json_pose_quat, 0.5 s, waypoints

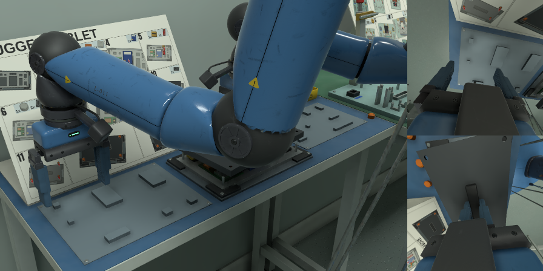R 422 -5 72, 1 -1 -100, -100 -9 -1, 21. L 457 349 67, 0 0 -100, -1 -100 0, 94. Base. Camera -173 591 487, 69 -57 -45, -64 -77 0
{"right": {"position": [0.422, -0.005, 0.072], "rotation": [0.000, 0.738, -0.675, 0.004], "gripper": 0.021}, "left": {"position": [0.457, 0.349, 0.067], "rotation": [0.001, -1.000, 0.003, 0.000], "gripper": 0.094}, "base": [0.000, 0.000, 0.000]}

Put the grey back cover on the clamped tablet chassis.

{"right": {"position": [0.425, -0.006, 0.064], "rotation": [0.000, 0.707, -0.708, 0.004], "gripper": 0.000}}
